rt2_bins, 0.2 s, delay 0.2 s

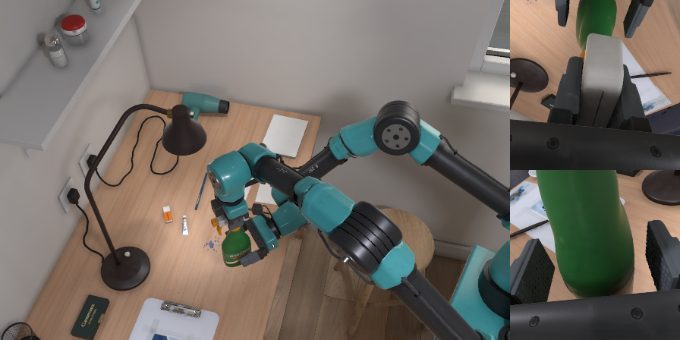R 711 166 169, 53 82 -20, 84 -55 0, 85. L 716 168 306, 0 0 -100, -84 54 0, 24. Camera 191 852 1551, 35 -53 -77, -86 -51 -3

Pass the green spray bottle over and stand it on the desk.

0 128 128 128 127 129 128 43 128 128 128 128 128 128 212
